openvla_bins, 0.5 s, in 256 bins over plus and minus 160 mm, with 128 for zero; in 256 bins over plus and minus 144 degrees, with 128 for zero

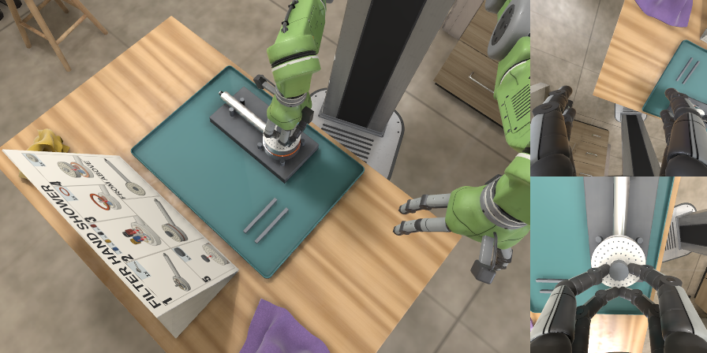R 52 -100 883, 1 38 92, 63 -72 29, 21, tips 18 -18 146, 18 19 147, -18 6 142, -18 -6 142. L 286 92 600, 1 38 92, -93 -33 15, 126, tips 18 74 147, 18 -74 147, -18 -74 147, -18 74 147. Base. Camera 887, -1 -38 -92

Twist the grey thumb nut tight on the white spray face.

114 131 128 129 149 179 13 128 127 129 128 129 129 128 128 129 128 128 129 128 128 128 128 128 128 255 128 128 128 128 128 128 128 128 128 128 128 128 128 128 128
